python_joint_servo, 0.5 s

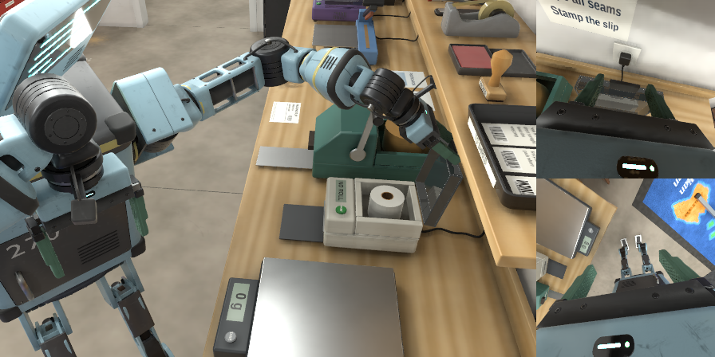R joints 130 7 -69 87 -66 113 -91, 365 11 1287, 0 0 -100, 0 -100 0, 110. L joints 63 100 -42 94 -121 58 -128, 441 743 1168, 56 56 -61, 70 -71 0, 73. Torso joints 480. Camera 853 -75 1753, -62 48 -63, 62 79 -1
right.servo_j([2.265, 0.128, -1.211, 1.526, -1.146, 1.969, -1.581])
right.gripper.move(0.110)
left.servo_j([1.098, 1.747, -0.725, 1.639, -2.118, 1.010, -2.237])
left.gripper.move(0.073)
torso.move(0.480)

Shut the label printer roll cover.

right.servo_j([2.265, 0.127, -1.212, 1.524, -1.147, 1.969, -1.582])
left.servo_j([1.097, 1.744, -0.727, 1.633, -2.118, 1.005, -2.240])
left.gripper.move(0.046)
